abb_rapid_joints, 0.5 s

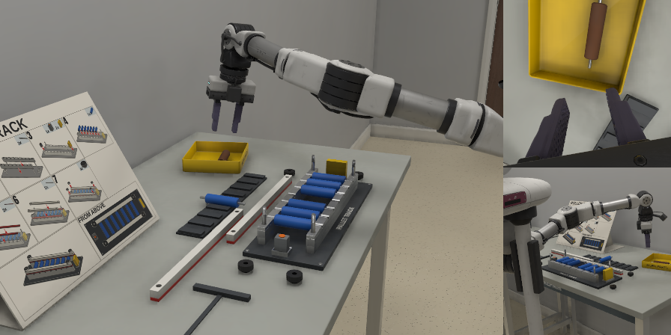R joints 7 105 92 54 85 91 17, 817 -382 939, 18 -3 -98, -97 -20 -17, 40. Torso joints 530. Base. Camera 812 1077 1354, -4 -94 -34, -100 4 -1
MoveAbsJ [7.1,105.1,91.5,54.2,84.9,91.3,17.4], vmax, fine, tool0;
g_MoveTo 40.3;
Set_torso [530.4];
Set_base [0.0,0.0,0.0];

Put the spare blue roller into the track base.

MoveAbsJ [-13.5,105.8,88.8,69.9,79.2,93.2,-6.7], vmax, fine, tool0;
Set_base [-0.1,0.0,0.0];
